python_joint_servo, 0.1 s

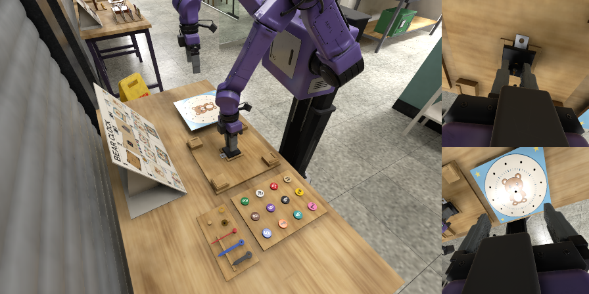R joints 139 23 53 97 107 91 -154, 481 -91 255, 0 0 -100, 0 -100 0, 94. L joints 146 -7 8 119 -3 -35 39, 425 210 54, -3 13 -99, 16 -98 -13, 23. Torso joints 730. Base. Camera 636 738 646, -21 -65 -73, -95 32 -2
right.servo_j([2.432, 0.410, 0.920, 1.690, 1.863, 1.589, -2.694])
right.gripper.move(0.094)
left.servo_j([2.545, -0.116, 0.137, 2.071, -0.060, -0.607, 0.689])
left.gripper.move(0.023)
torso.move(0.730)
base.move(0.000, 0.000, 0.000)

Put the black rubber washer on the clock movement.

right.servo_j([2.430, 0.408, 0.920, 1.686, 1.864, 1.590, -2.695])
left.servo_j([2.525, -0.120, 0.133, 2.064, -0.065, -0.591, 0.686])
left.gripper.move(0.019)
